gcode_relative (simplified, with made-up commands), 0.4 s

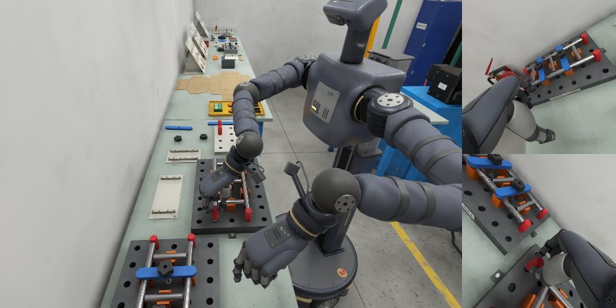R 579 207 943, 0 0 -100, 100 5 0, 6, tips 15 33 124, 15 62 125, 7 45 63, -10 42 56, -22 42 51. L 552 466 1032, 0 0 -100, -100 0 0, 54, tips 15 0 124, 15 -94 126, 6 -43 74, -10 -40 66, -22 -39 59. Base. Camera 698 717 1504, -25 -78 -57, -95 30 1

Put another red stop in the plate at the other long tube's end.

T1 G91 G1 X-1.0 Y-2.6 Z-1.6 A0.4 B-0.1 C0.0 S0.0
T2 G91 G1 X0.0 Y0.0 Z0.0 A0.0 B0.0 C0.0 S54.2
